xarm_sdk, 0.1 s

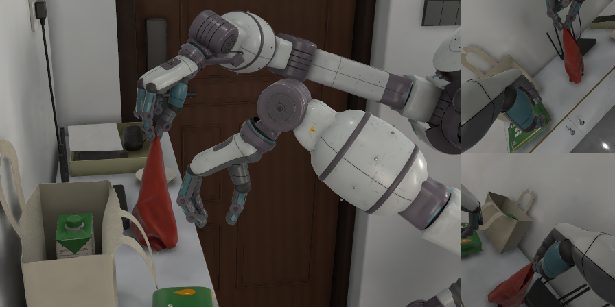R 958 127 1213, 24 13 -96, 86 44 28, 0, tips 22 49 151, 27 66 153, 9 56 79. L 863 356 1130, 0 0 -100, -96 26 0, 34, tips 21 -31 153, 30 -85 155, 6 -85 154. Camera 1044 1404 1679, -18 -91 -37, -98 19 1
right.set_servo_cartesian([958.4, 127.1, 1212.5, 164.0, -0.4, 117.1])
right.set_gripper_position(0)
right.move_thumb(22.0, 49.0, 151.4)
right.move_index(26.7, 66.4, 153.1)
right.move_middle(8.7, 55.6, 78.7)
left.set_servo_cartesian([863.1, 356.1, 1129.7, 179.9, 0.1, -105.2])
left.set_gripper_position(240)
left.move_thumb(21.0, -31.2, 153.3)
left.move_index(29.6, -85.2, 155.0)
left.move_middle(5.8, -85.2, 154.3)

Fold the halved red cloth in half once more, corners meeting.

right.set_servo_cartesian([966.6, 150.5, 1178.6, 163.8, -0.3, 117.2])
right.move_thumb(23.5, 67.0, 144.3)
right.move_index(28.1, 50.2, 146.0)
right.move_middle(8.7, 55.4, 78.5)
left.set_servo_cartesian([862.9, 356.1, 1129.8, 179.9, 0.0, -105.2])
left.move_thumb(21.2, -31.4, 153.4)
left.move_index(29.8, -85.8, 155.2)
left.move_middle(5.9, -85.2, 154.3)
